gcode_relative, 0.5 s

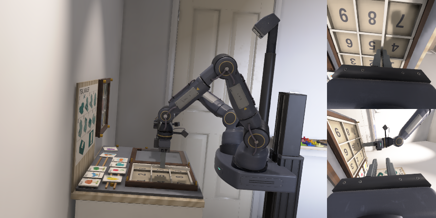R 465 -54 1035, 0 100 1, 1 -1 100, 24. L 460 207 923, 0 -5 -100, -1 100 -5, 5. Base. Camera 521 1636 1332, -3 -99 -11, -100 2 8

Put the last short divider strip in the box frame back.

T2 G91 G1 X-0.4 Y3.7 Z-21.7 A1.4 B0.2 C0.1 S4.6
